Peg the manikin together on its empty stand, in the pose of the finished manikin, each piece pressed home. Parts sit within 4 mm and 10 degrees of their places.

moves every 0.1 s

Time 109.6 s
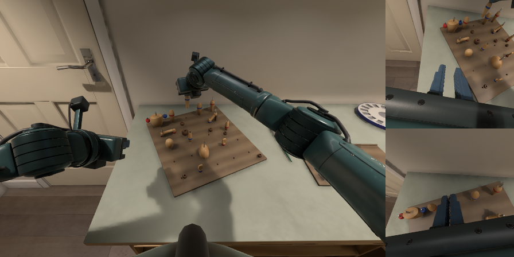C541 R491586404477572566595500533004e550553309 L449582332513567573598500482018e371557267 E500541

R508482485
R511486482500501500500
R514492479
R516496477500501500500
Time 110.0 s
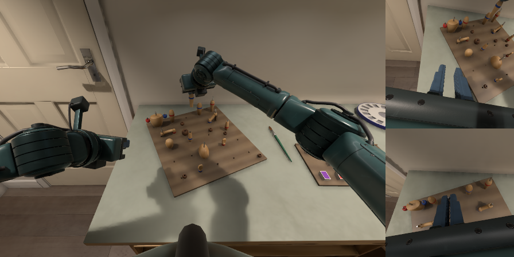C541 R495580398478571567595500531004e560554308 L449582332513567573598500482018e371557267 E500541

R517498475500502500500
R517499473e530504493
R518498473499502500500
R520497473499502500500
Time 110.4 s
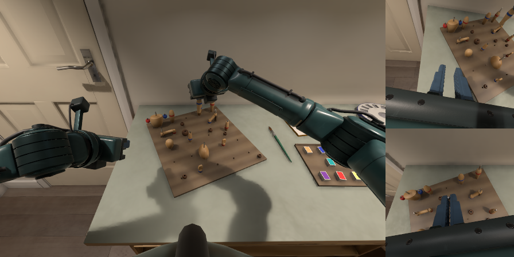C541 R504579385480571567596500528004e573557305 L449583332513567573598500482018e371557267 E500541

R521497474
R522498473500502500500
R522499473
R521501473499502500500
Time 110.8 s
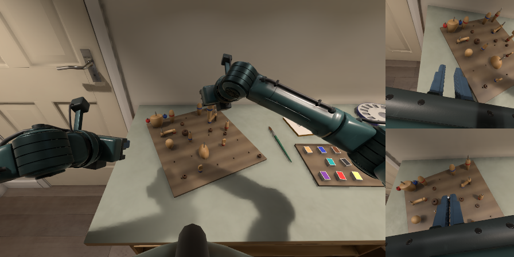C541 R513578374482571568597500526004e585559300 L449583332513567573598500482018e371557267 E500541

R520500474499502500500
R520499475
R520498475500502500500e523498486
R519499475e523497486
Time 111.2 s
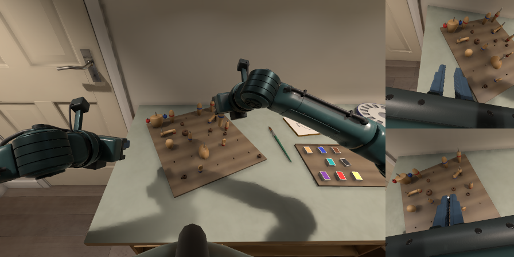C541 R521578363483571568597500523004e595559294 L449583332513567573598500482018e371557267 E500541

R518499475499502500500
R518499476
R517498477500502500500
R515499477
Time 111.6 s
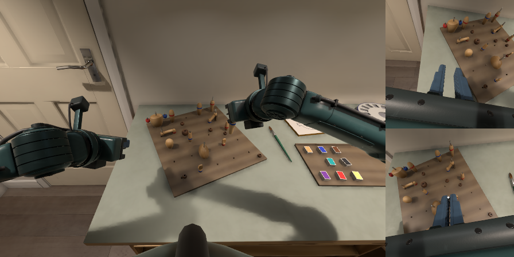C541 R528577354485571568598501522004e603558288 L449582332513567573598500482018e371557267 E500541

R514499478500501500500
R515499478500501500500
R516499479500502500500
R515499480
